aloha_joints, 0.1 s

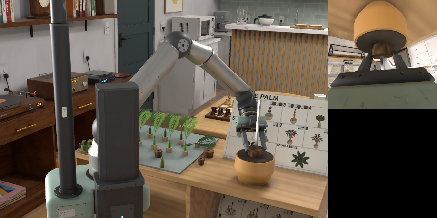R joints 74 39 -9 93 -39 69 -52, -21 -532 129, -68 10 -72, -15 -99 0, 55. Torso joints 516. Base. Camera -1272 202 686, 92 -28 -28, -28 -96 2
[1.298, 0.680, -0.153, 1.615, -0.682, 1.202, -0.906, 0.50, 0.516, 0.000, 0.000, 0.000]

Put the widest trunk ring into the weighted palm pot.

[1.298, 0.679, -0.153, 1.615, -0.682, 1.202, -0.907, 0.63, 0.516, 0.000, 0.000, 0.000]
